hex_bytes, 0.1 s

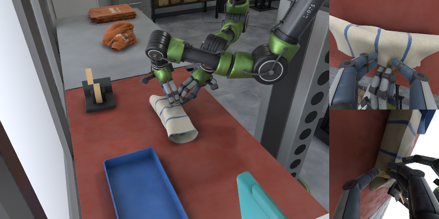R 47 577 889, -66 65 -37, -40 -73 -56, 18, tips 0 -18 146, 12 17 147, -12 17 147. L 4 555 860, 27 96 -11, -34 20 92, 30, tips 0 24 146, 12 -23 146, -12 -23 146. Base. Camera 635, -2 57 82, 100 4 0

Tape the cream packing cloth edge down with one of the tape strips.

7FE7E982183A7E7898DA2800800800800800800800800800800800800800800800BB3800800800800800800800800800800800800
